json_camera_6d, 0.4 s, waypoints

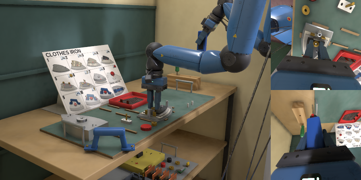R 340 -256 1513, -46 78 44, -44 23 -87, 46. L 77 65 1192, 0 97 26, -87 -13 48, 20. Base. Camera 427, 1 -97 -26
{"right": {"position": [0.340, -0.256, 1.513], "rotation": [0.772, 0.589, -0.241, -0.444, 0.228, -0.866], "gripper": 0.046}, "left": {"position": [0.077, 0.065, 1.192], "rotation": [-0.496, 0.220, -0.840, -0.868, -0.130, 0.479], "gripper": 0.020}, "base": [0.000, 0.000, 0.000]}

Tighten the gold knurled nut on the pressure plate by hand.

{"right": {"position": [0.340, -0.257, 1.512], "rotation": [0.772, 0.589, -0.240, -0.444, 0.229, -0.866], "gripper": 0.036}, "left": {"position": [0.076, 0.065, 1.192], "rotation": [-0.835, 0.137, -0.533, -0.550, -0.214, 0.807], "gripper": 0.000}, "base": [0.000, 0.000, 0.000]}
